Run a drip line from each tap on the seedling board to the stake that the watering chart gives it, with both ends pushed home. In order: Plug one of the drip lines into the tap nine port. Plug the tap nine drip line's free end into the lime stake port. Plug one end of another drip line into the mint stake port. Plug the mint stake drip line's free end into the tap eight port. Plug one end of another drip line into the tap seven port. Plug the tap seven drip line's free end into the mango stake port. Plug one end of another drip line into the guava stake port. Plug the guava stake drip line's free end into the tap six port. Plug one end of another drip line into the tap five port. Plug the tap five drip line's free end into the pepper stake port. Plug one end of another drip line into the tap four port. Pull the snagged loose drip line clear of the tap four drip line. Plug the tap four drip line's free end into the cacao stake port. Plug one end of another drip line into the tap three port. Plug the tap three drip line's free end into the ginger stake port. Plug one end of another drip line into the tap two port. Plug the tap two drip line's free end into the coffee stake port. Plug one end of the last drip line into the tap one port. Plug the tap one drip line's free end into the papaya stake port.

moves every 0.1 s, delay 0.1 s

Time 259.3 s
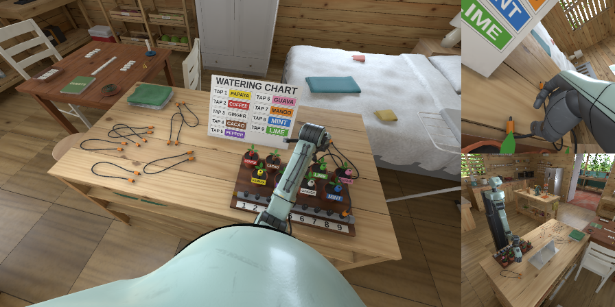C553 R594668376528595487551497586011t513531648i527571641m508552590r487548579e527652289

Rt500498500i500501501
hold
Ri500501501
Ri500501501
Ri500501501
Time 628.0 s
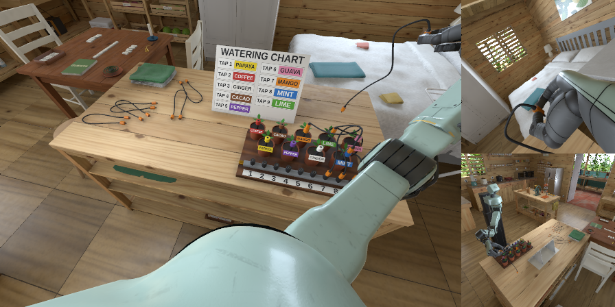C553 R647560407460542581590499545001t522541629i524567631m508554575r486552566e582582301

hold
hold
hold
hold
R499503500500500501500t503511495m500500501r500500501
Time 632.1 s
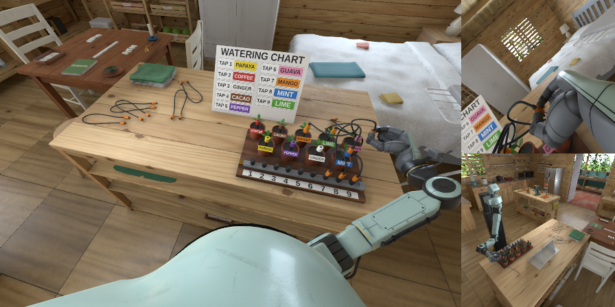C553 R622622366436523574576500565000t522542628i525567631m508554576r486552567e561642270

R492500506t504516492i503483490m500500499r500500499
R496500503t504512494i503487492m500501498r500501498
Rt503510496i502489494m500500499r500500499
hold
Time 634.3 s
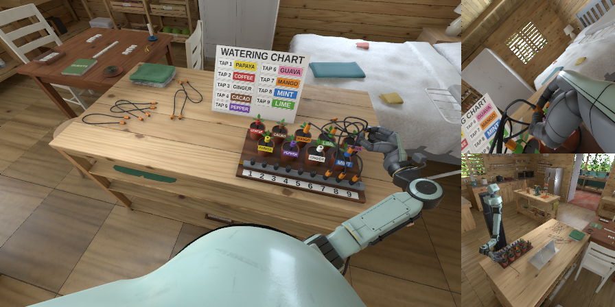C553 R617625368435517574575496566001t523541629i524567631m508554575r486552567e557645270

Ri502491495
R501501500
R500502500
R500502500t501508496
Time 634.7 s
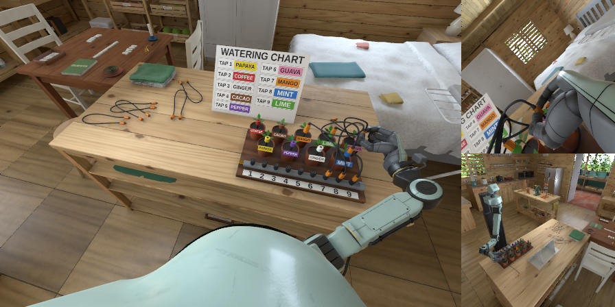C553 R618625368435517574575496566001t523541629i525568631m508554575r486552567e557645270

R500502500
hold
R500503500t501510496i502490495
R500503501t501512495i502489494
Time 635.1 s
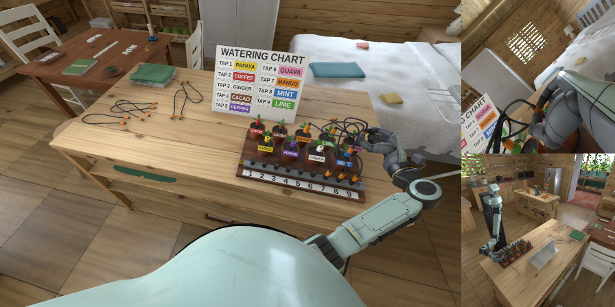C553 R618626368435517574575496566001t523541629i525567631m508554575r486552567e557645270

R500503501t501514494i502488493
Rt501515493i502486491
R500503501t501516493i502485491
R500504501t501517492i503484490
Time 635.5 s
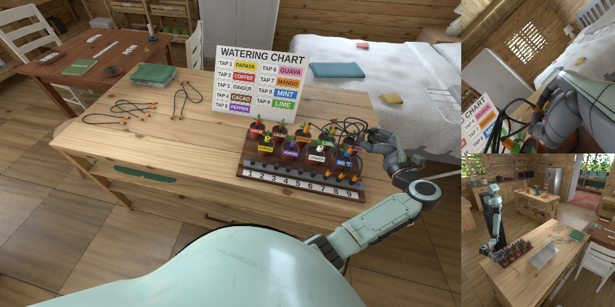C553 R618626368435517575575496566001t524541628i524567631m508554575r486552567e557646270

hold
R500500500
hold
hold
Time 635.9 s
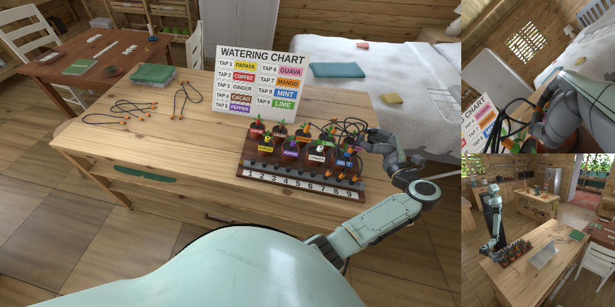C553 R618626368435517574575496566000t524541628i524567631m508554575r486552567e557646269

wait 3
Rt500515493i503486491
R500503501t499510496i502490494
R500506501
R500508501t500512495i502488493
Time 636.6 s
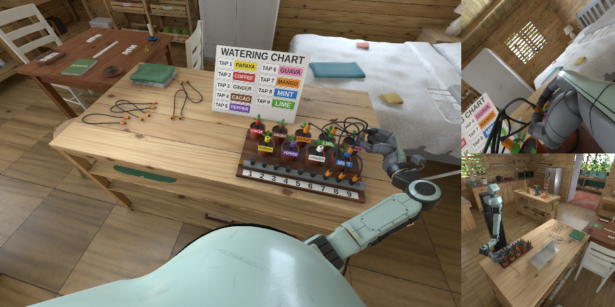C553 R618626368435517575575496566001t524541628i525567631m508554575r486552567e557646270

R500509501t500514494i503486492
R500509501t500516493i503484491
R500509501t500518491i503483489
R500508502t500520490i503481488
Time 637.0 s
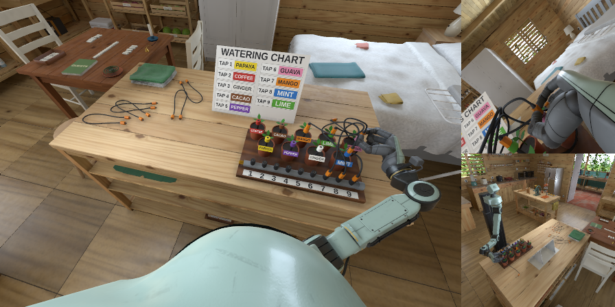C553 R618628368435517575575496566001t525541628i526567631m508554575r486552567e557646270

R500509501i503480487
R500510501
R500511501
R500511501
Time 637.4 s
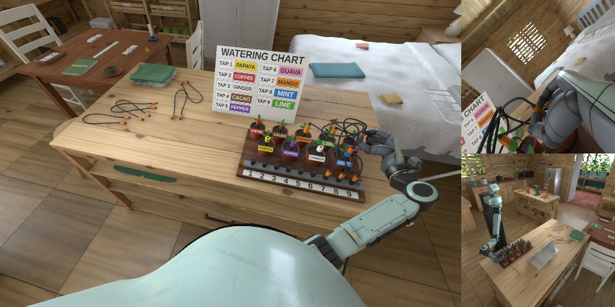C553 R618628369436517575575495566000t525542628i525567631m508554575r486552567e557646270

hold
R501512501
hold
hold
hold
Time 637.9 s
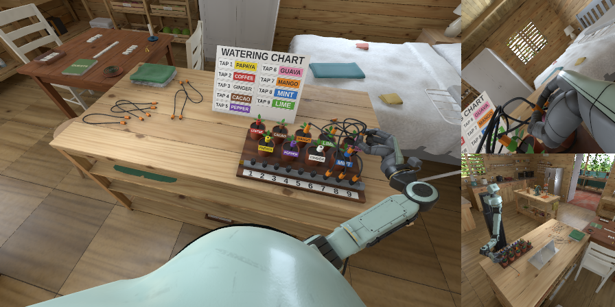C553 R618628369436517575575495566000t525542628i526567631m508554575r486552567e557646270

hold
R501510501t499512495i501489494
R501508502t500501500i500499500
R501507502t500499500i501500500
R500504501i501500500
Rt499500499i500501499
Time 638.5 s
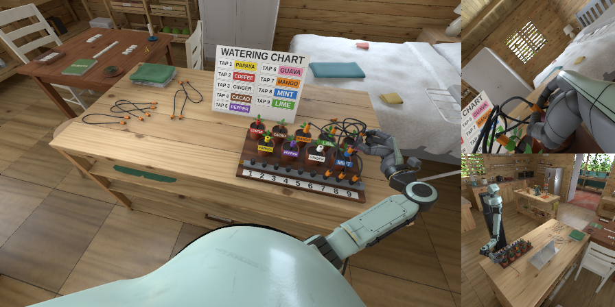C553 R618630368435517574575496566003t526539629i526568631m508554575r486552567e557646269

hold
R500499501t500497499i500504499
Rt498492500i498511499m500499506r500498505
R501499499t497490502i498511500m500497509r500497508
R503499497t497494500i498506500m500498509r500497508
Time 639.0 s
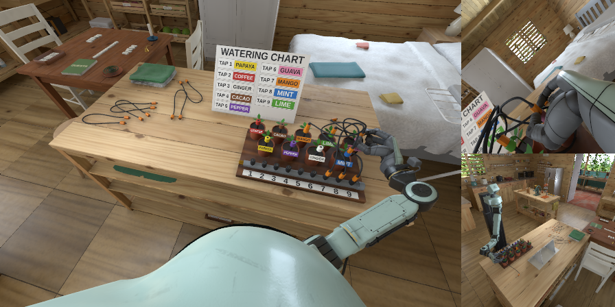C553 R618629368435517574575496566009t525535628i525573630m508554577r486551568e556646269

R506498495t498500500m500500507r500499507
R508497494t500503499m500501505r500500505
R511496493t500504500
R513495492m500500502
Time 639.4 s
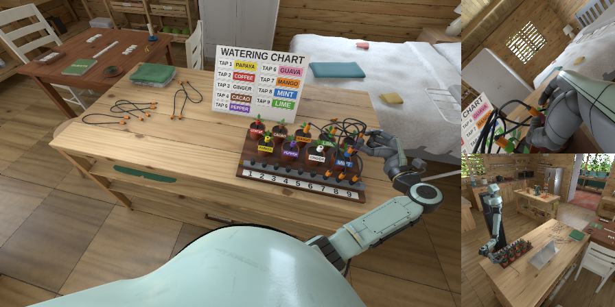C553 R620629367435516575575497566016t522531629i523580630m508552587r486548578e558645269

R515494490r500500501
R515493490
R513493491
R510494493
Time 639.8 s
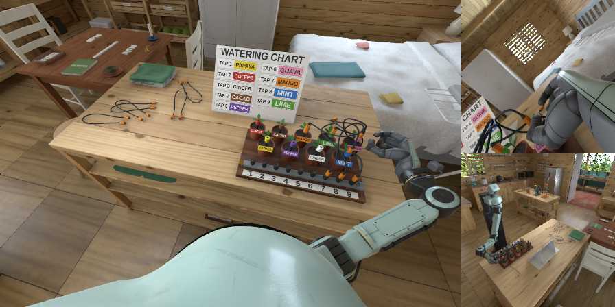C553 R627626363435516574575496566013t522534629i523580630m508552589r486548580e563642268

R508496495
R505498497
R503499499
hold
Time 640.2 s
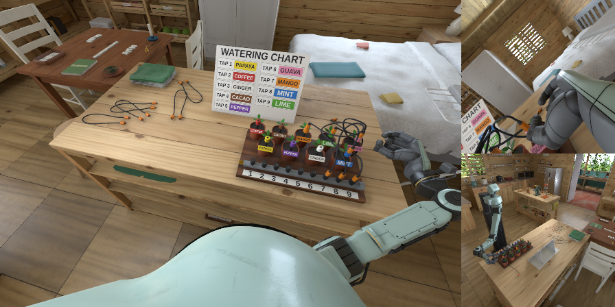C553 R630624360435517574575496566013t522534629i523580630m508552589r486548580e566639267

hold
hold
R499498499
R499493500e500493500
R500486500e500485500
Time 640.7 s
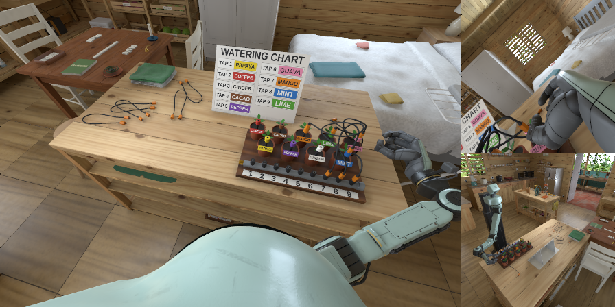C553 R630624360435517574575496566013t522534629i523580630m508552589r486548580e566639267

R500479500e500480500
R500475500e501479500
R500476500e501479500
R500479500e500480500
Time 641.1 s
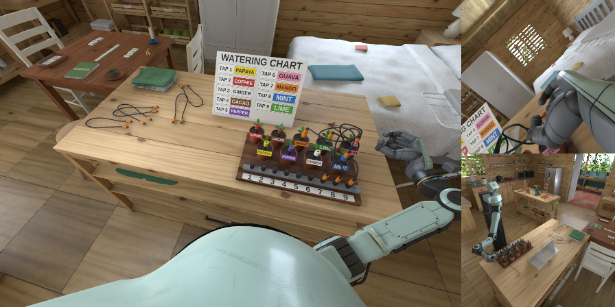C553 R631623360435517575575496566013t522534629i523580630m508552589r486548580e566639267

R500481500e500480500
R500479500e500480500
R499480500e500480500
R499480500e500480500
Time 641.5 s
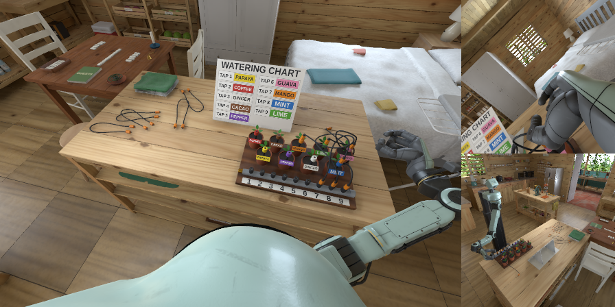C553 R631622360435517574575496566013t522534629i523580630m508552589r486548580e566639267

R500480500e500480500
R500481500e500480500
R500484500e499480500
R500489500e499484499
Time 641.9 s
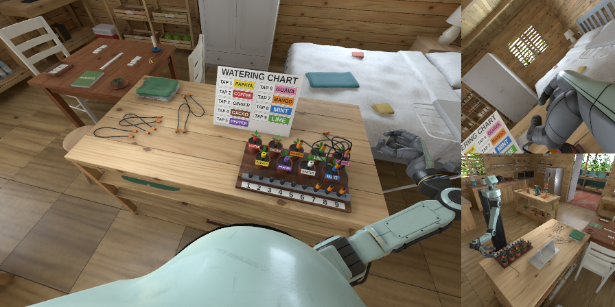C553 R630622360435517574575496566013t522534629i523580630m508552589r486548580e566639267

hold
hold
R500500500
hold
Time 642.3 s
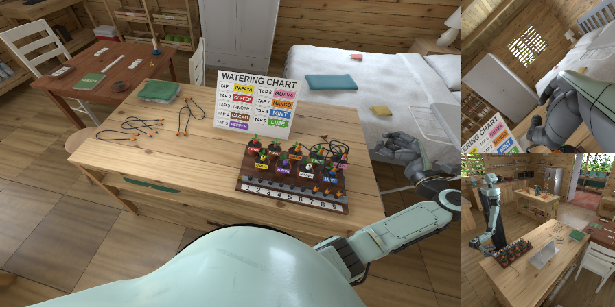C553 R631624360435517574575496566013t522534629i523580630m508552589r486548580e566639267

hold
B501500500
B510500500
B524500500
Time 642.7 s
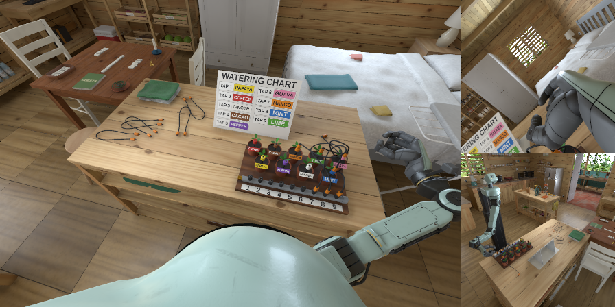C553 R631624360435517574575496566013t522534629i523580630m508552589r486548580e566639267

B536500500
B541500500
B539500500
B530500500
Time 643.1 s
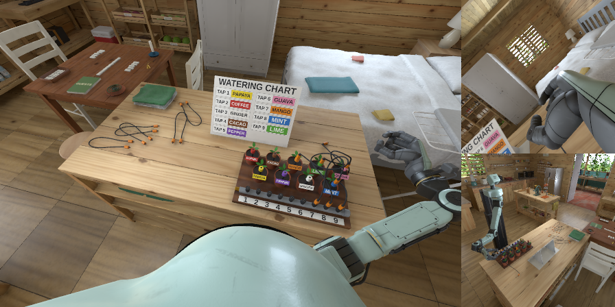C553 R630624360435517574575497566013t522534629i523580630m508552589r486548580e565639264

B515500500
hold
hold
hold
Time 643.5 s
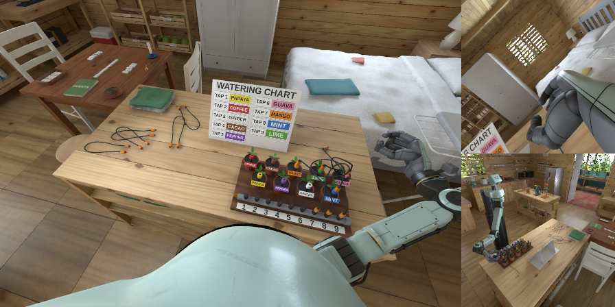C553 R630624360435517574575496566013t522534629i523580630m508552589r486548580e566639267

hold
R501501505499500498500
R501500506499500495500
R502499508498499493500
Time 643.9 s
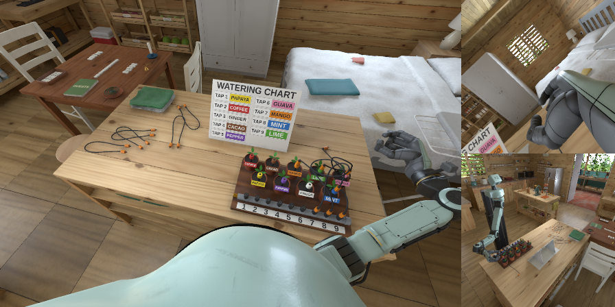C553 R631624361436519574575495566013t522534629i523580630m508552589r486548580e566639267

R503500512497499491500
R503501517496499488500
R503502519495499485500
R504502519495499484500
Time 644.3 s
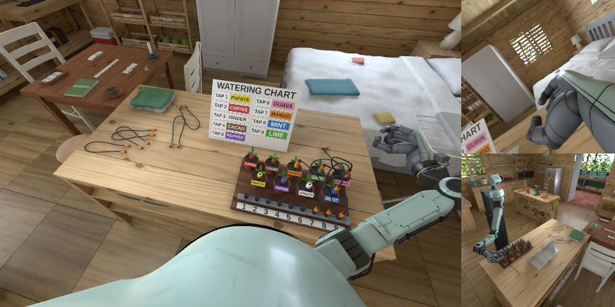C553 R632625367438532572572487568013t522534629i523580630m508552589r486548580e569635271

R504503519495498485500
R503503520495498485500
R502503520494498485500
R500505519494498485500
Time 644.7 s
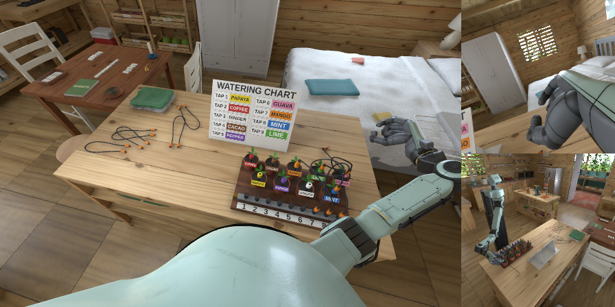C553 R634627375446551567565476572013t522534629i523580630m508552589r486548580e571630277

R500507517495498485500
R498510516495497485500
R497511514495497485500
R495513513495497485500
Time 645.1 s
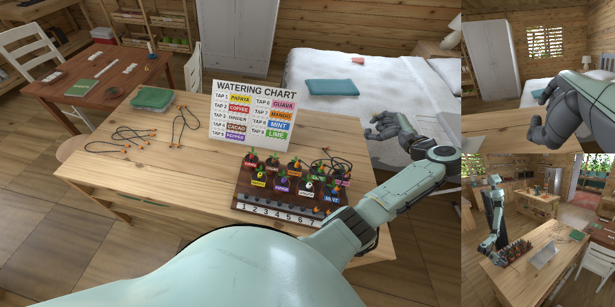C553 R634631383457568559556468577013t522534629i523580630m508552589r486548580e572626282

R494514512495496485500
R493514512495496486500
R494515512494496486500
R494516512494495486500
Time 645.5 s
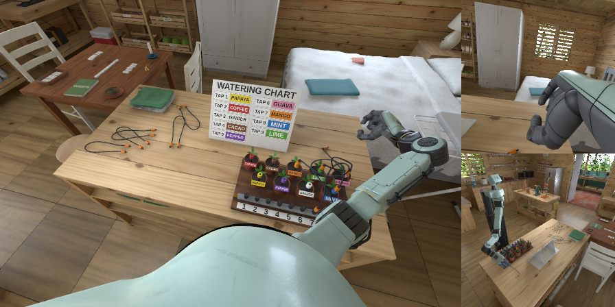C553 R632638388470580551543463582013t522534629i523580630m508552589r486548580e570626286

R494515511494495486500
R493515511494494486500
R493515512494494487500
R493515513494494487500
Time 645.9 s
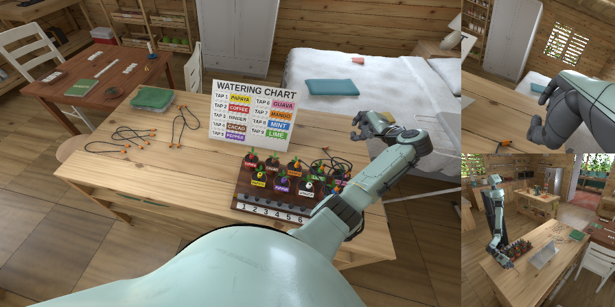C553 R630645393484590541528464589013t522534629i523580630m508552589r486548580e567626290

R493515512494494487500
R494515512494493487500
R494516511493493487500
R494517509493493487500
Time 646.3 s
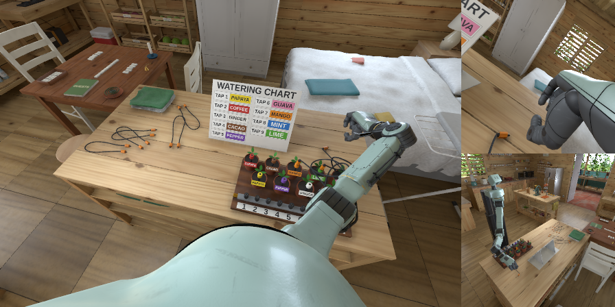C553 R628653398499595531511469594013t522534629i523580630m508552589r486548580e565624295

R494517508493493488500
R494517507493492488500
R494518506493492488500
R493520505493492488500
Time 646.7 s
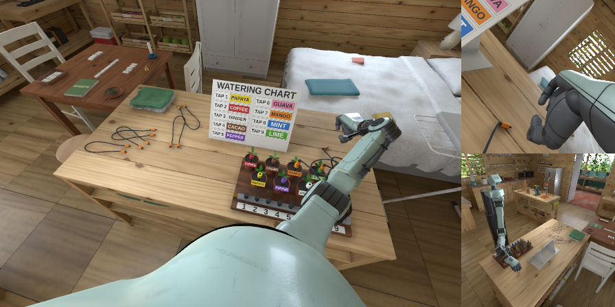C553 R626661401514597521495479598013t522534629i523580630m508552589r486548580e562623299

R493522505493492488500
R494526505493492489500
R495529505493493491500
R497528503495495494500
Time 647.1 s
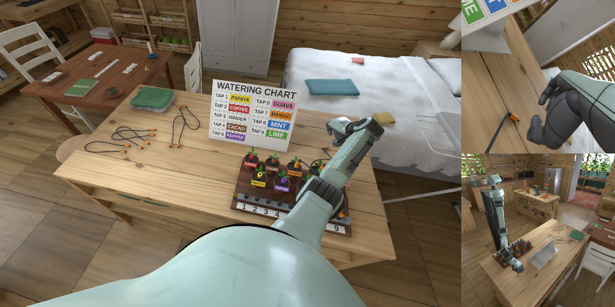C553 R624671403528595513480492598013t522534629i523580630m508552589r486548580e559623303

R498525501498497497500
R499519499499499498500
R499513499
R500507500
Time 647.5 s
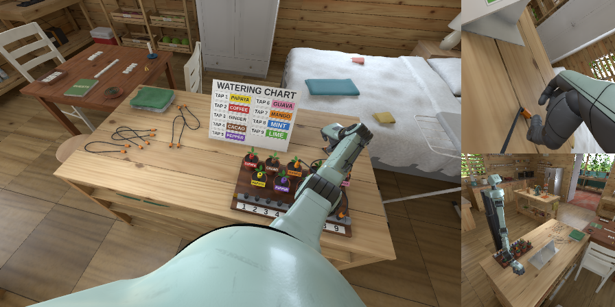C553 R623682403532594511476497597013t522534629i523580630m508552589r486548580e558622305

R500502500500499500500
hold
hold
R499501499
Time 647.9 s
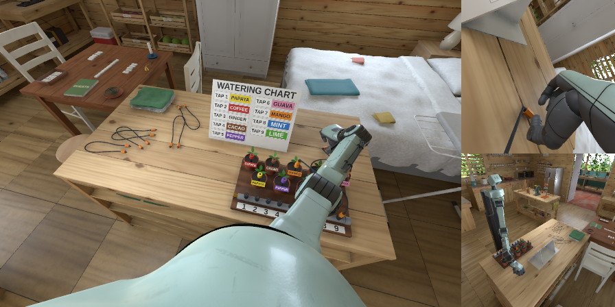C553 R623683403532594511476497597013t522534629i523580630m508552589r486548580e558622305

R499504499500500501500
R499506499500499502500
R499507498500499502500
R499508498
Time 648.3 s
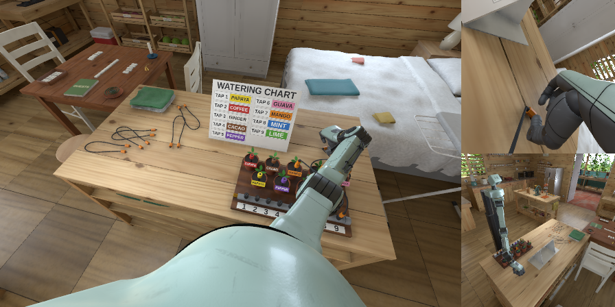C553 R623685403530595511475497597013t522534629i523580630m508552589r486548580e559621305

R499508499500500501500
R499506500
R500504500
hold
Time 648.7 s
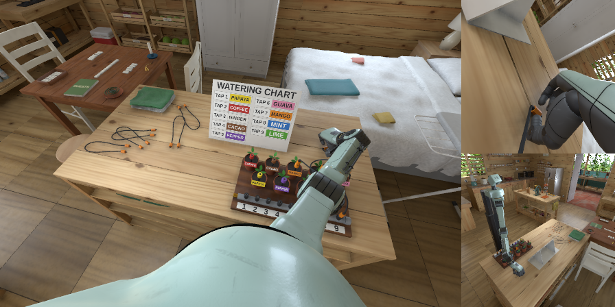C553 R622688402529595511475496597013t522534629i523580630m508552589r486548580e559620305

hold
hold
R500501500500499500500
R500501501
R501501501499499500500
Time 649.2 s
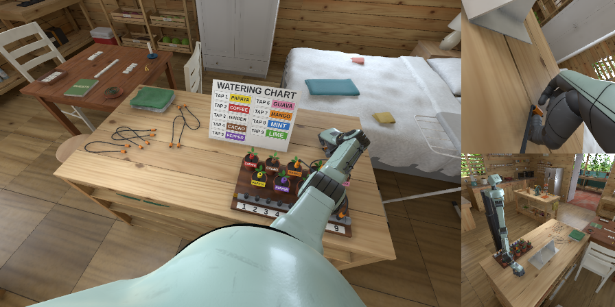C553 R623688402529595511474496596013t522534629i523580630m508552589r486548580e560620305

hold
R500500500500500500500
R499502500
hold
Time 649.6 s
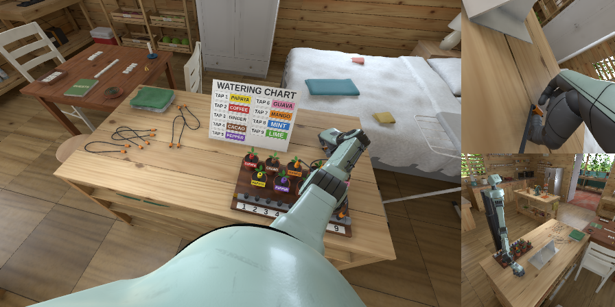C553 R623689402529595511473497596013t522534629i523580630m508552589r486548580e560618306

R500501500
R500501500
hold
Rt500499500
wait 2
Rt500502500i500497500
R500501500t500504500i501496500
Ri501495500
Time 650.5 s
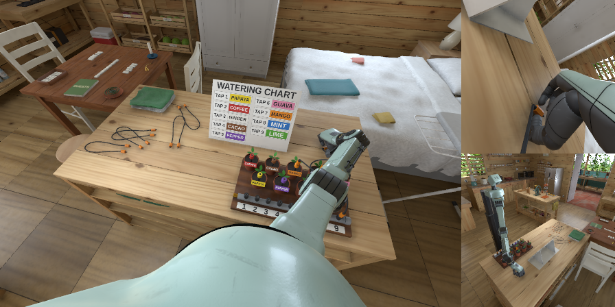C553 R623689403529595511473497596012t522534628i523578630m508552589r486548580e561617306

Rt500503500i500496500
R500502499i500496500
Rt500502501i500496501
Ri500496501
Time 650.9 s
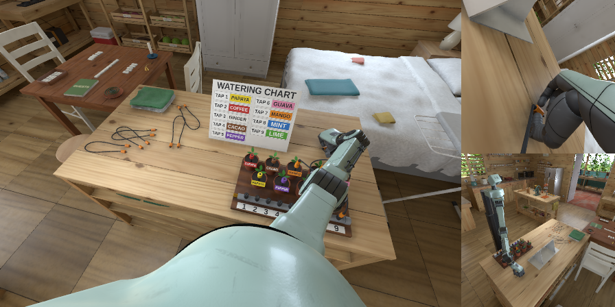C553 R623689403529595511474497596005t522538628i524573630m508552589r486548580e561617306

Rt500502501i501496501
R500502500t500503500i501495500
Rt500500499i500499500
Rt500502498i500498498m500500499r500500499
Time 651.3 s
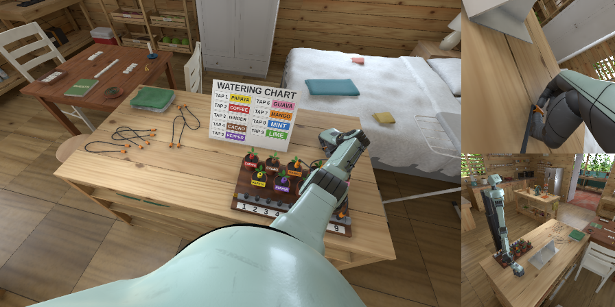C553 R623689403529595511474497596002t522539629i525570631m508552589r486548580e561617306

R500502499t500503498i500498498m500500496r500500497
Rt501504499i501497499r500500496
Rm500500496
Rm500500496r500500497
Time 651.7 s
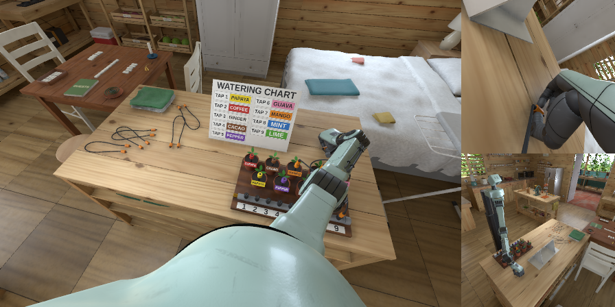C553 R623689403529595511474497596002t522540628i525570630m508552586r486549576e561618306

Ri500496499r500501497
Rm500500498
R500500500
R500498500m500500501r500500501
